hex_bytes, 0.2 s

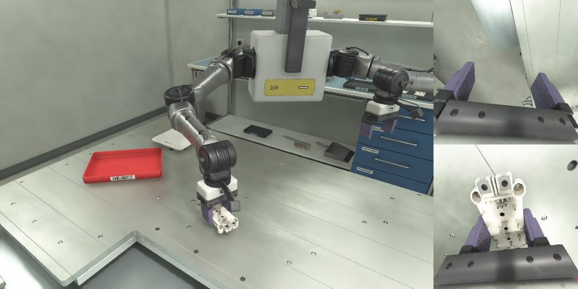R 0 535 641, 0 100 0, -84 0 -55, 52. L 534 418 913, 0 100 0, -90 0 -43, 94. Base. Camera 576, 0 46 89, 100 0 0

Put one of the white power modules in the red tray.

7F47B66537FC7FF8DB9D2800800800800800800000800800800
